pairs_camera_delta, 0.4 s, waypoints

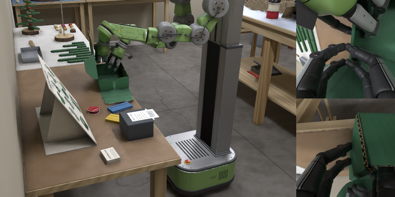R -230 -172 2007, -51 83 22, 29 41 -86, 4, tips 18 8 143, 18 27 145, -18 26 145, -18 6 143. L -272 -220 1951, -24 52 82, 24 85 -46, 0, tips 18 5 147, 18 -6 146, -18 -5 146, -18 5 146. Base. Camera 1574, 1 -91 -42

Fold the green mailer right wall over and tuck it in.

R: position x=+0 y=+0 z=+0 rotation rx=+0.0 ry=+0.0 rz=-0.1 grip=-4 thumb thumb_x=+0 thumb_y=+7 thumb_z=-4 index index_x=+0 index_y=-17 index_z=-6 middle middle_x=+0 middle_y=-25 middle_z=-9 ring ring_x=+0 ring_y=+19 ring_z=-13 | L: position x=+2 y=+7 z=+4 rotation rx=+0.0 ry=+1.6 rz=+0.7 thumb thumb_x=+0 thumb_y=-30 thumb_z=-21 index index_x=+0 index_y=+42 index_z=-33 middle middle_x=+0 middle_y=+41 middle_z=-32 ring ring_x=+0 ring_y=-41 ring_z=-32
